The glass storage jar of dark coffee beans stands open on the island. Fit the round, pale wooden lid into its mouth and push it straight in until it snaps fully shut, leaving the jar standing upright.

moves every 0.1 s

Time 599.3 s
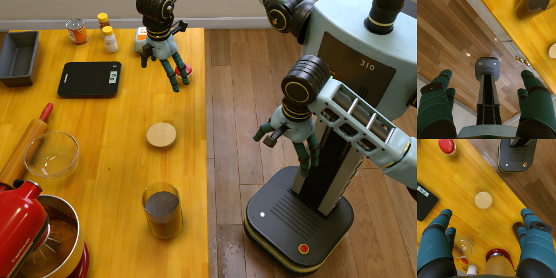C556 R470696441500600500572500431112t519434631i519566631m481566631r481434631e513625503 L544682368500600500427500569112t519566631i519434631m481434631r481566631e608655336

R502499500 L502500500
R502505504
R501515509
R500528516
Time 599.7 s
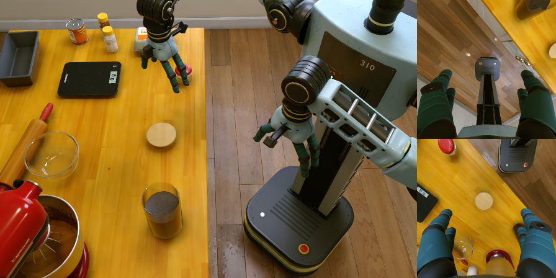C556 R470699442500600500572500431112t519434631i519566631m481566631r481434631e513625504 L544682368500600500427500569112t519566631i519434631m481434631r481566631e608655336

R498540522
R497551523
R496558521
R495563514
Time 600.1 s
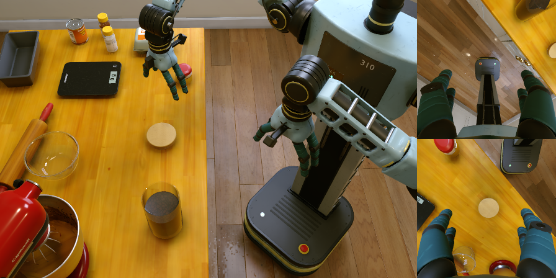C556 R468717450501600500572499431112t519434631i519566631m481566631r481434631e511630507 L544682369500600500427500569112t519566631i519434631m481434631r481566631e608655336

R493566504
R491566491
R489562478
R489556471
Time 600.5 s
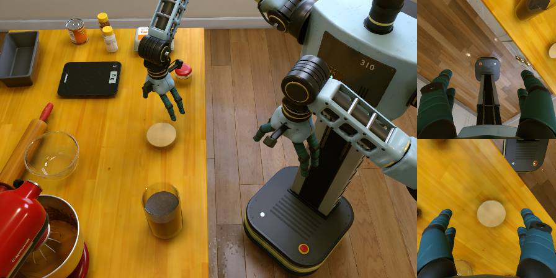C556 R464740446501600501572499431112t519434631i519566631m481566631r481434631e501639500 L544682368500600500427500569112t519566631i519434631m481434631r481566631e608655336

R490548469 L502499500
R494538474
R497529482
R499519490
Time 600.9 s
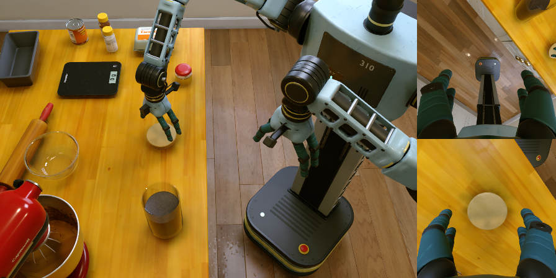C556 R461753438501600501572500431112t519434631i519566631m481566631r481434631e493647488 L544682368500600500427500569112t519566631i519434631m481434631r481566631e608655336

R500510496
hold
hold
hold
R501499499500500501500
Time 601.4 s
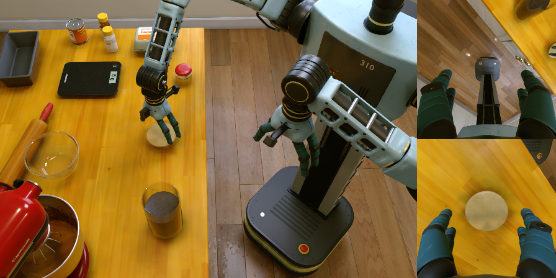C556 R461755438500600500572500431112t519434631i519566631m481566631r481434631e492648486 L544682369500600500427500569112t519566631i519434631m481434631r481566631e608655336

hold
R502504500
R502512500
R502521500
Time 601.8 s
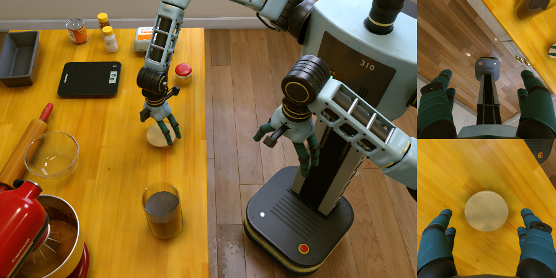C556 R461757437500600500572500431112t519434631i519566631m481566631r481434631e492649485 L544682368500600500427500569112t519566631i519434631m481434631r481566631e608655336

R501525499
R501524499
R501518500
R502510500
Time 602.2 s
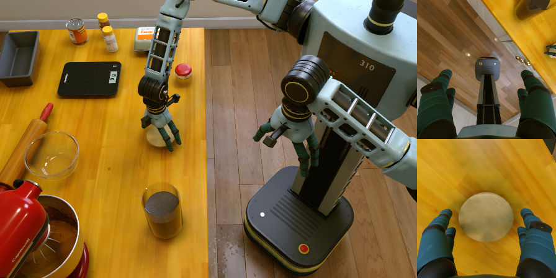C556 R461765437500600500572500431112t519434631i519566631m481566631r481434631e490653481 L544682368500600500427500569112t519566631i519434631m481434631r481566631e608655336

hold
hold
hold
R501500500
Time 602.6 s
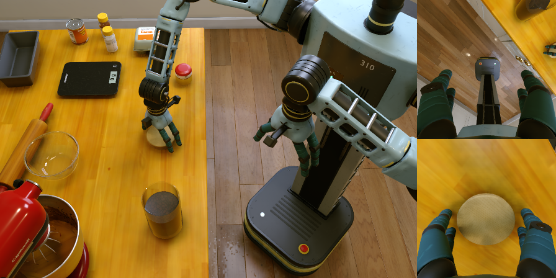C556 R461766437500600500572500431112t519434631i519566631m481566631r481434631e490654481 L544682368500600500427500569112t519566631i519434631m481434631r481566631e608655336

hold
hold
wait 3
R503498501
hold
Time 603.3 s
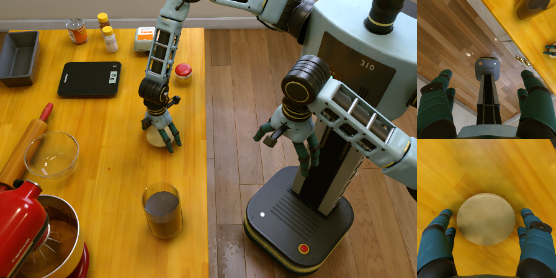C556 R461766437500600500572500431112t519434631i519566631m481566631r481434631e490654481 L544682368500600500427500569112t519566631i519434631m481434631r481566631e608655336

R503498501
R502498500
hold
hold
Rt500507500i500493500m500493500r500507500
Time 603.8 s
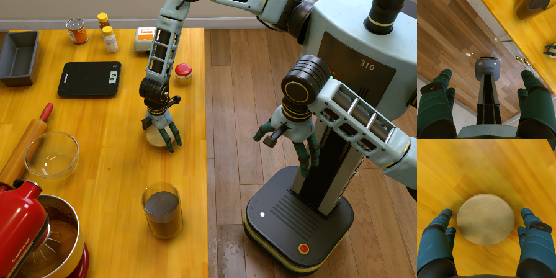C556 R461766437500600500572500431112t519434631i519566631m481566631r481434631e490653481 L544682368500600500427500569112t519566631i519434631m481434631r481566631e608655336

Rt500512500i500488500m500488500r500512500
Rt500511500
Rt500511500i500489500m500489500r500511500
Rt500511500i500489500m500489500r500511500
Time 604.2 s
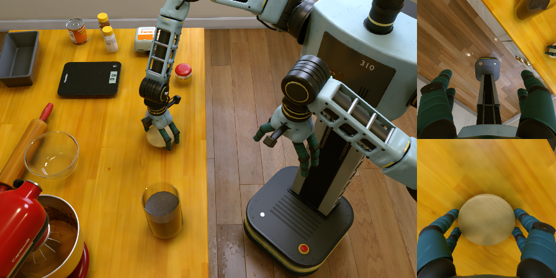C556 R461766437500600500572500431091t519447631i519554631m481554631r481446631e490653481 L544682368500600500427500569112t519566631i519434631m481434631r481566631e608655336

Rt500505500i500498500m500498500r500502500
Rt500513501i500477501m500477501r500522501
Rt500528499i500454495m500454495r500544495
R502497500t500539495i500440486m500440486r500558486
R502489500
R502479498
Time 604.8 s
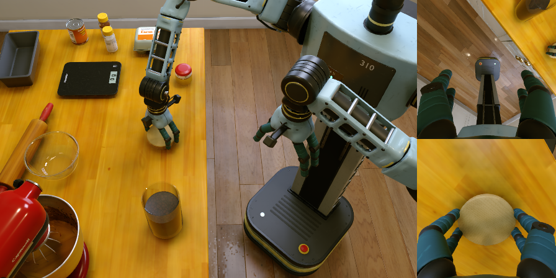C556 R461764437500600500572500431085t519450631i519551632m481551632r481450632e490653481 L544682368500600500427500569112t519566631i519434631m481434631r481566631e608655336

R502466495r500557486
R503456490
R503448483
R504443475
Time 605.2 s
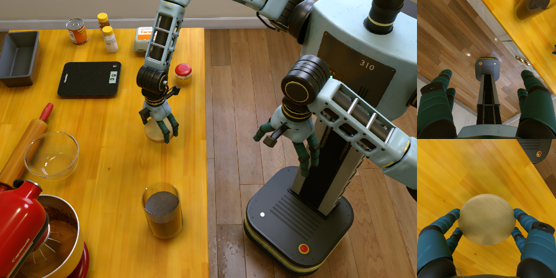C556 R462749433499600500572500431085t519450631i519551632m481552632r481450632e493646484 L544682369500600500427500569112t519566631i519434631m481434631r481566631e608655336

R505443466e507481492
R506446460
R507452453
R509458448e501494471
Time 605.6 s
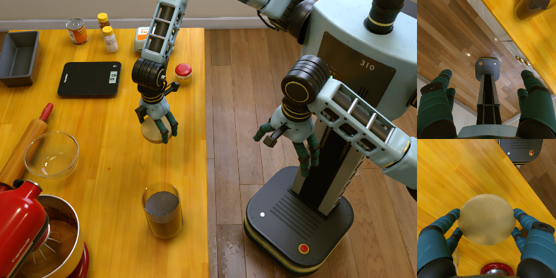C556 R463732419499600500572501431085t519450631i519551632m481552632r481450632e496639480 L544682368500600500427500569112t519566631i519434631m481434631r481566631e608655336

R510464443e498503467
R510469440e497508462
R509475438e499510455
R508482442e500513455
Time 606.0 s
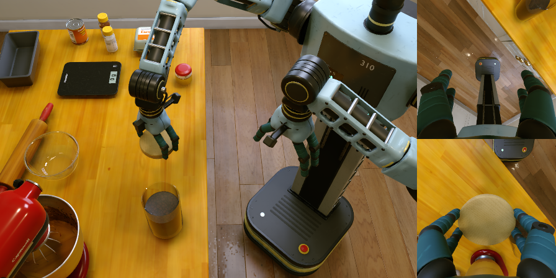C556 R465722401500600501572501431085t519450631i519551632m481552632r481450632e495640468 L544682368500600500427500569112t519566631i519434631m481434631r481566631e608655336

R507490460e501511468
R505495480
hold
hold
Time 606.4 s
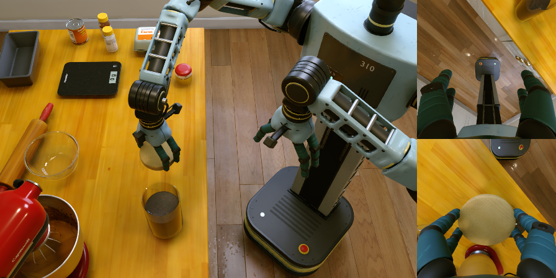C556 R467720391500600500572500431085t519450631i519551632m481552632r481450632e496642460 L544682368500600500427500569112t519566631i519434631m481434631r481566631e608655336

hold
hold
hold
hold
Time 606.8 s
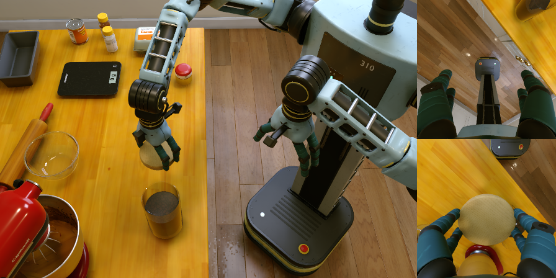C556 R467720391500600500572500431085t519450631i519551632m481552632r481450632e496642460 L544682368500600500427500569112t519566631i519434631m481434631r481566631e608655336

R501500500
R501499500
hold
hold
hold
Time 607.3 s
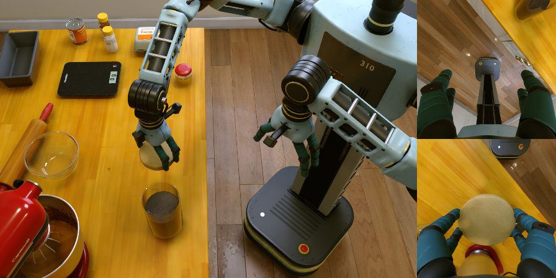C556 R467720391500600500572500431085t519450631i519551632m481552632r481450632e496643460 L544682368500600500427500569112t519566631i519434631m481434631r481566631e608655336

R504497480e493525488
R504497476e492530486
R503498482
hold
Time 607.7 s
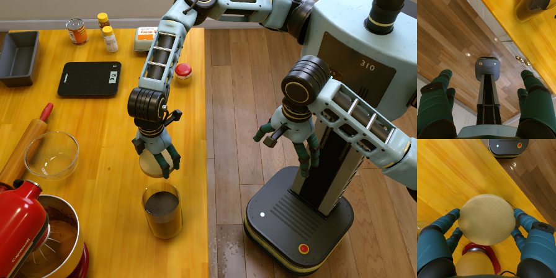C556 R467719385500600500572500431085t519450631i519551632m481552632r481450632e494649456 L544682368500600500427500569112t519566631i519434631m481434631r481566631e608655336

hold
R502499501499500500500
hold
hold
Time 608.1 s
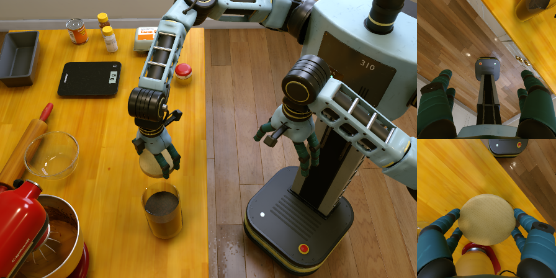C556 R467719384500600500572500431085t519450631i519551632m481552632r481450632e493650457 L544682369500600500427500569112t519566631i519434631m481434631r481566631e608655336

R504499511
R507499524
R512500540
R515500552
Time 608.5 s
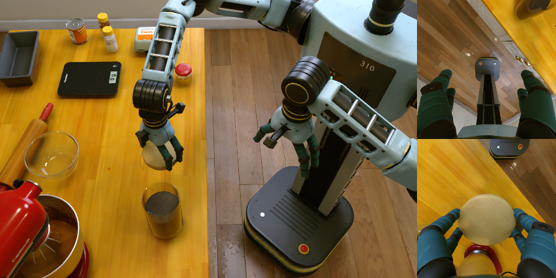C556 R469719393499600499572500431085t519450631i519551632m481552632r481450632e492648464 L544682368500600500427500569112t519566631i519434631m481434631r481566631e608655336

R516501560e500492556
R517503564e503498560
R518505565e506505563
R519507566i501442486m501442486r501557486e508518565
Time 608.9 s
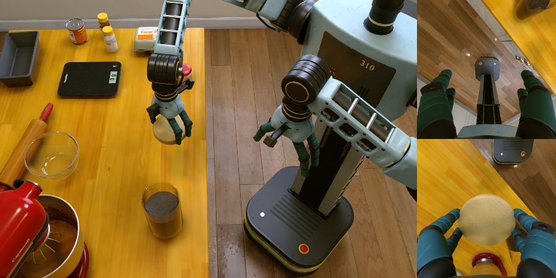C556 R475721415499600498572499431085t519450631i519551632m481552632r481450632e493647486 L544682369500600500427500569112t519566631i519434631m481434631r481566631e608655336

R519508565i501442486m501442486r501557486e511529566
R519509564i501442486m501442486r501557486e515541563
R517509558i501442486m501442486r501556486e519549558
R516509551i501442486m501442486r501556486
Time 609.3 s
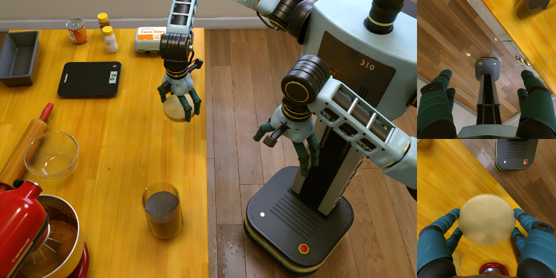C556 R480724436499600498572499431085t519450631i519551632m481552632r481450632e498660510 L544682369500600500427500569112t519566631i519434631m481434631r481566631e608655336

R513508539i501442486m501442486r501556486
R510507528t499538495i501442486m501442486r501556486
R506504516i501442486m501442486r501556486
Ri502442486m502442486r502556486
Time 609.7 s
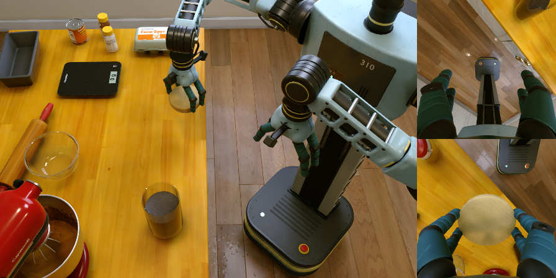C556 R483726445500600499572499431085t519450631i519551632m481552632r481450632e504676519 L544682368500600500427500569112t519566631i519434631m481434631r481566631e608655336

Ri502442486m502442486r502556486
Ri502442486m502442486r502556486
Ri502442486m502442486r502556486
Ri502442486m502442486r502556486
Ri502442486m502442486r502556486
Ri502442486m502442486r502556486
R502499501i502442486m502442486r502556486
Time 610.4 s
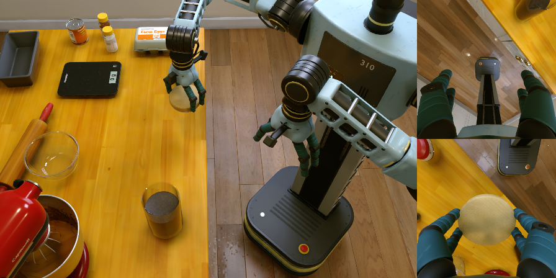C556 R483726445500600499572500431085t519450631i519551632m481552632r481450632e504676520 L544682368500600500427500569112t519566631i519434631m481434631r481566631e608655336

Ri502442486m502442486r502556486
Ri502442486m502442486r502556486
Ri502442486m502442486r502556486
Ri502442486m502442486r502556486
R502499500i502442486m502442486r502556486
Ri502442486m502442486r502556486
Ri502442486m502442486r502556486
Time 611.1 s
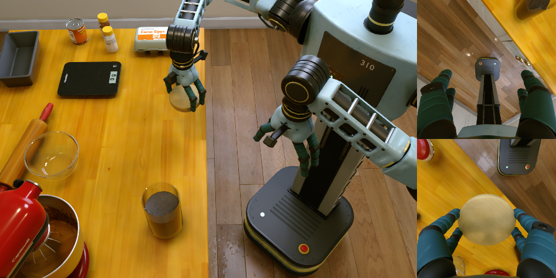C556 R483726445500600499572500431085t519450631i519551632m481552632r481450632e505676520 L544682368500600500427500569112t519566631i519434631m481434631r481566631e608655336

Ri502442486m502442486r502556486e500506499
Ri502442486m502442486r502556486e500511498
Ri502442486m502442486r502556486e500519496
Ri502442486m502442486r502556486e501523496
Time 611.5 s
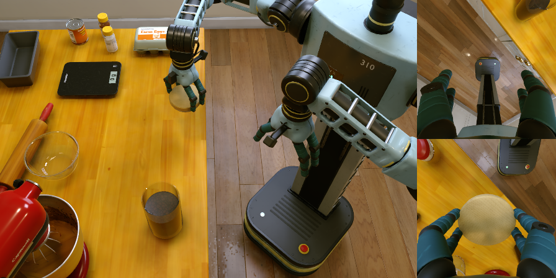C556 R483726445500600499572500431085t519450631i519551632m481552632r481450632e505680519 L544682368500600500427500569112t519566631i519434631m481434631r481566631e608655336

Ri502442486m502442486r502556486e502531493
Ri502442486m502442486r502556486e503538489
Ri502442486m502442486r502556486e503534489
Ri502442486m502442486r502556486
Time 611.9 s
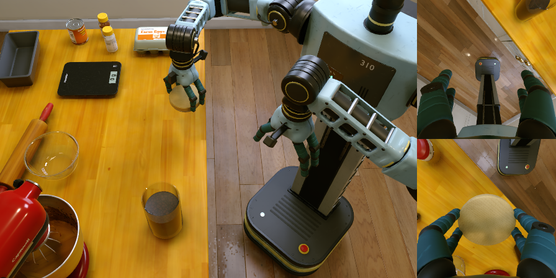C556 R483726445500600499572499431085t519450631i519551632m481552632r481450632e506692516 L544682368500600500427500569112t519566631i519434631m481434631r481566631e608655336

Ri502442486m502442486r502556486
Ri502442486m502442486r502556486
Ri502442486m502442486r502556486
Ri502442486m502442486r503556486
Ri503442486m503442486r503556486
R501498496i503442486m503442486r503556486
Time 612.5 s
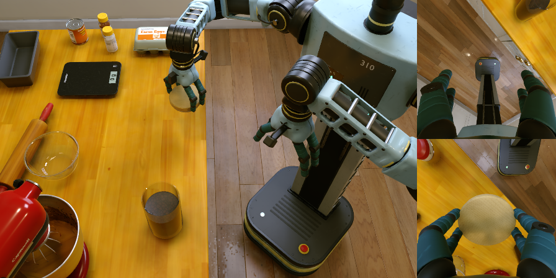C556 R483726445500600499572500431085t519450631i519551632m481552632r481450632e506694516 L544682368500600500427500569112t519566631i519434631m481434631r481566631e608655336

R500495485i503442486m503442486r503556486e486477493
R498492474i503442486m503442486r503556486e479477483
R495490463i503442486m503442486r503556486e476494466
R493489453i503442486m503442486r503556486e476512451
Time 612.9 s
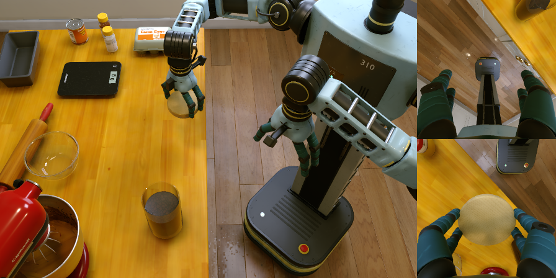C556 R481724436500600500572500431085t519450631i519551632m481552632r481450632e501689510 L544682369500600500427500569112t519566631i519434631m481434631r481566631e608655336

R492488442i503442486m503442486r503556486e475514437
R492487435i503442486m503442486r503556486e476505431
R492487431i503442486m503442486r503556486e479494430
R492488430i503442486m503442486r503556486e484487432
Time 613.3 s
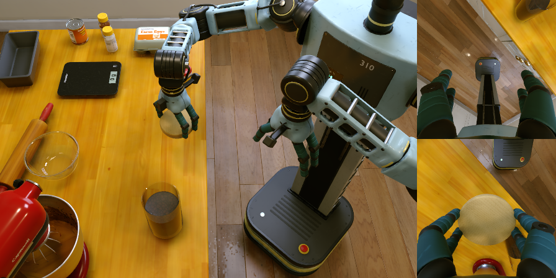C556 R478720414501600501572500431085t519450631i519551632m481552632r481450632e492692488 L544682368500600500427500569112t519566631i519434631m481434631r481566631e608655336

R491491429i503442486m503442486r503556486e488478433
R491493429t498538495i503442486m503442486r503556486e493473435
R491496430i503442486m503442486r503556486e499471437
R491498430i503442486m503442486r503556486e506472434
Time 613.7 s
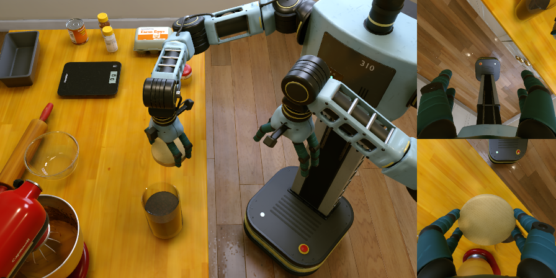C556 R475719393501600501572500431085t519450631i519551632m481552632r481450632e490684466 L544682368500600500427500569112t519566631i519434631m481434631r481566631e608655336

R491500432i503442486m503442486r503556486
R492502436i503442486m503442486r503556486
R494504445499500502500i503442486m503442486r503556486
R496506455i503442486m503442486r503556486
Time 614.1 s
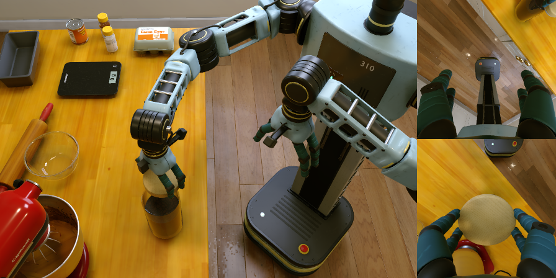C556 R471720369501600501572500431085t519450631i519551632m481552632r481450632e496677443 L544682368500600500427500569112t519566631i519434631m481434631r481566631e608655336

R497505468i503442486m503442486r503556486
R499504479i503442486m503442486r503556486
Ri503442486m503442486r503556486
Ri503442486m503442486r503556486
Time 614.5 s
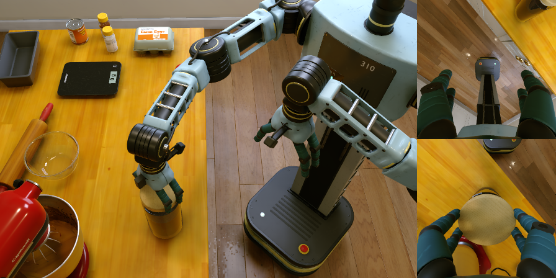C556 R470721362500600501572500431085t519450631i519551632m481552632r481450632e503674432 L545682368500600500427500569112t519566631i519434631m481434631r481566631e608655336

R501500500i503442486m503442486r503556486
Ri503442486m503442486r503556486
Ri503442486m503442486r503556486
Ri503442486m503442486r503556486
Ri503442486m503442486r503556486
R502499502i503442486m503442486r503556486
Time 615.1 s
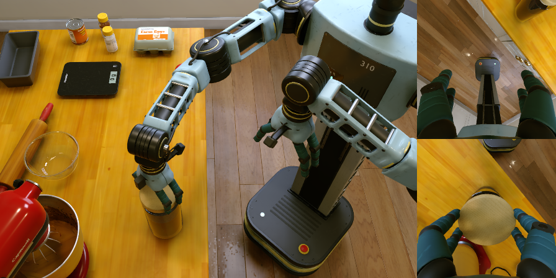C556 R470722361500600500572500431085t519450631i519551632m481552632r481450632e503674431 L544682368500600500427500569112t519566631i519434631m481434631r481566631e608655336

Ri503442486m503442486r503556486
Ri503442486m503442486r503556486
R502502502i503442486m503442486r503556486
R502504503i503442486m503442486r503556486
R502506503i503442486m503442486r503556486
R501506503i503442486m503442486r503556486
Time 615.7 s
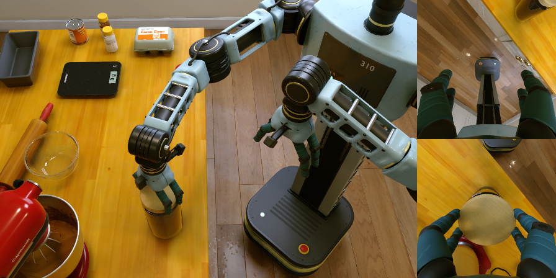C556 R470723361500600500572500431085t519450631i519551632m481552632r481450632e503675432 L544682368500600500427500569112t519566631i519434631m481434631r481566631e608655336

R501506503i503442486m503442486r503556486
R501506503i503442486m503442486r503556486
R502506502i503442486m503442486r503556486
R502506501i503442486m503442486r503556486
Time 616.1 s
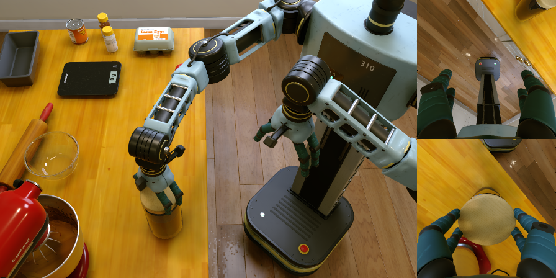C556 R470725362500600500572500431085t519450631i519551632m481552632r481450632e503676433 L544682368500600500427500569112t519566631i519434631m481434631r481566631e608655336

R502506501i503442486m503442486r503556486
R502506501i503442486m503442486r503556486
R502506502i503442486m503442486r503556486
R502506502i503442486m503442486r503556486
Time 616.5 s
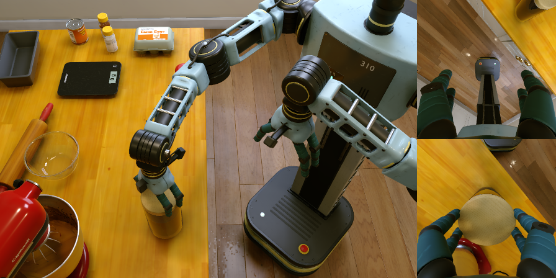C556 R470727362500600500572500431085t519450631i519551632m481552632r481450632e503677432 L544682368500600500427500569112t519566631i519434631m481434631r481566631e608655336

R501508502i503442486m503442486r503556486
R501510502i503442486m503442486r503556486
R501500501500500500500i503442486m503442486r503556486
hold
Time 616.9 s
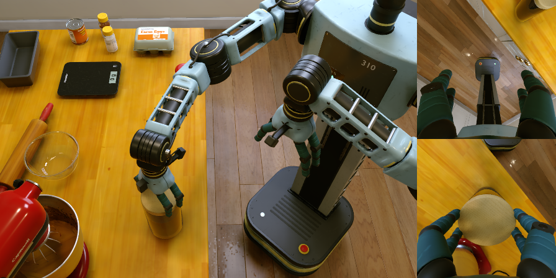C556 R470727362499600499572500431085t519450631i519551632m481552631r481450632e503677432 L545682368500600500427500569112t519566631i519434631m481434631r481566631e608655336

R501500501
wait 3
Rt500532497i500449491m500449491r500550491
Rt500514500i500478500m500478500r500522500
Rt500499500i500501500m500501500r500499500
Rt499497500i500503500m500503500r500497500
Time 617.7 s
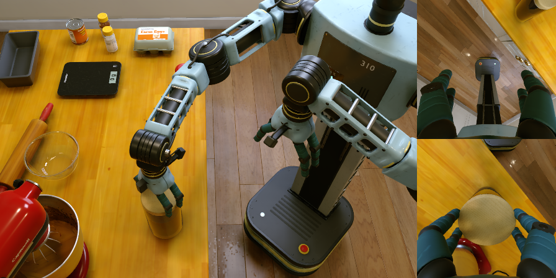C556 R470727362500600500572500431086t519450631i519552631m481552631r481449632e503677433 L544682368500600500427500569112t519566631i519434631m481434631r481566631e608655336

Rt499496500i500504500m500504500r500496500
Rt499485500i500513500m500512500r500486500
Rt500484500m500512500r500486500
R502499502t500490500i500509500m500509500r500490500
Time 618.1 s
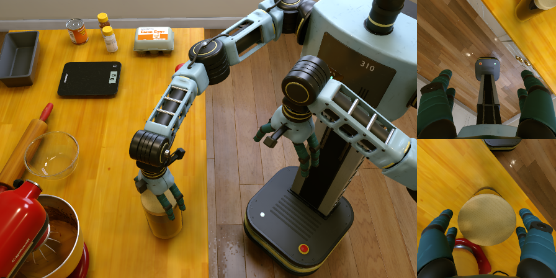C556 R470728362500600500572500431112t518433631i519565631m481565631r481435632e503677433 L544682368500600500427500569112t519566631i519434631m481434631r481566631e608655336

Ri500503500m500503500
Rt500502500
Rr500501500
R502492502
R502482502
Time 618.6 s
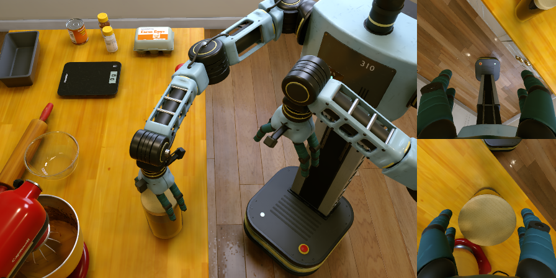C556 R470728362500600500572500431112t518434631i519567631m481566631r481434632e502677433 L544682368500600500427500569112t519566631i519434631m481434631r481566631e608655336

R505468506
R509458510
R514455518
R519457524501500499500
